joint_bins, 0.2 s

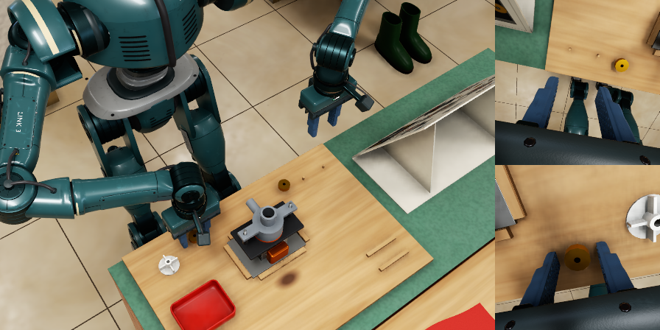R joints 77 36 -95 106 -104 81 -108, 415 -124 27, -1 0 -100, -1 -100 0, 44. L joints 122 47 -123 114 -74 74 57, 415 210 173, 0 0 -100, -1 -100 0, 44. Torso joints 456. Base. Camera 959 -367 1103, -48 34 -81, 57 82 0

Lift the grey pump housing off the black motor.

128 128 128 128 128 128 128 102 123 114 133 119 132 126 132 111 128 128 128 128
